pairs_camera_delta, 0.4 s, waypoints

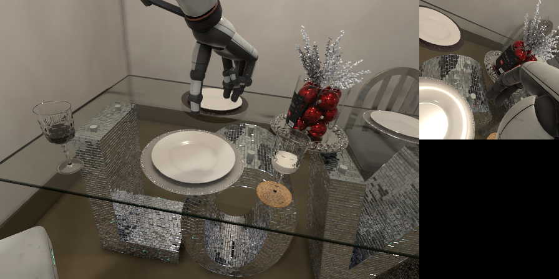R 13 -98 566, -8 83 55, 67 -37 65, 108, tips 21 1 177, 34 131 178, 9 131 178, -14 57 94, -30 55 85. Camera 1251, 9 -83 -55

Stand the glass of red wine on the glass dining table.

position x=-162 y=-30 z=+8 rotation rx=+0.8 ry=-8.6 rz=-4.9 grip=-1 thumb thumb_x=+0 thumb_y=-1 thumb_z=+0 index index_x=+0 index_y=+0 index_z=+0 middle middle_x=+0 middle_y=+0 middle_z=+0 ring ring_x=+0 ring_y=+0 ring_z=+0 little little_x=+0 little_y=+0 little_z=+0
